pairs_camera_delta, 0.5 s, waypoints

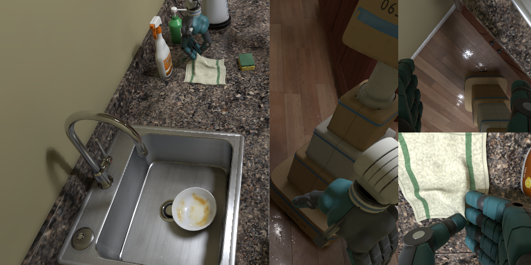R -6 -390 1242, 8 63 77, -97 -12 20, 0, tips 0 -11 178, 43 12 183, 14 12 183, -14 12 183, -43 12 183. L 300 224 582, 8 64 77, -58 -60 56, 156, tips 0 97 180, 43 -93 183, 14 -93 183, -14 -93 183, -43 -93 183. Camera 1650, -8 -64 -77

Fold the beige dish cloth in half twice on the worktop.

R: position x=-1 y=+1 z=-5 rotation rx=+0.4 ry=+0.2 rz=+0.5 thumb thumb_x=+0 thumb_y=+15 thumb_z=-7 index index_x=+0 index_y=-7 index_z=-2 middle middle_x=+0 middle_y=-6 middle_z=-2 ring ring_x=+0 ring_y=-7 ring_z=-2 little little_x=+0 little_y=-6 little_z=-2 | L: position x=+0 y=+0 z=+0 rotation rx=+0.0 ry=-0.1 rz=+0.0
